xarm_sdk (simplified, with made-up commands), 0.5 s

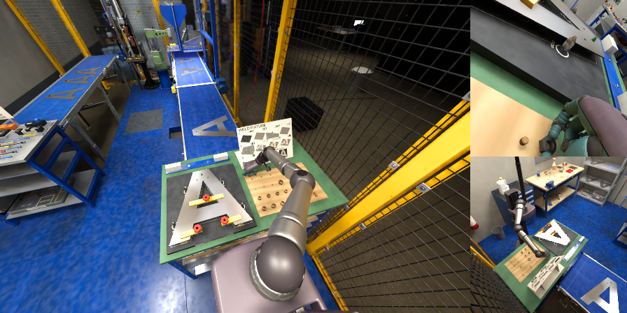R 623 -161 4, 0 0 -100, 17 99 0, 7, tips 18 31 106, 18 63 107, 6 44 67, -10 40 59, -21 40 54. Base. Camera 20 128 896, 66 -20 -72, -29 -96 0
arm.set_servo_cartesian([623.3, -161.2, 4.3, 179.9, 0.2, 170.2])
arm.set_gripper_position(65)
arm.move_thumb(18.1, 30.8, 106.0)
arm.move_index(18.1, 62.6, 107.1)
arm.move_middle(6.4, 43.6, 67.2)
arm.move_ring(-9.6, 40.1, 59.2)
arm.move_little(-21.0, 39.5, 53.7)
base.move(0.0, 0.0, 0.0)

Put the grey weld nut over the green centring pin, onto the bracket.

arm.set_servo_cartesian([623.0, -161.3, 38.0, 179.9, 0.3, 170.2])
arm.set_gripper_position(0)
arm.move_thumb(17.9, 35.2, 103.7)
arm.move_index(19.1, 56.4, 104.8)
arm.move_middle(6.4, 44.6, 62.7)
arm.move_ring(-10.5, 41.8, 56.5)
arm.move_little(-21.0, 40.5, 51.7)
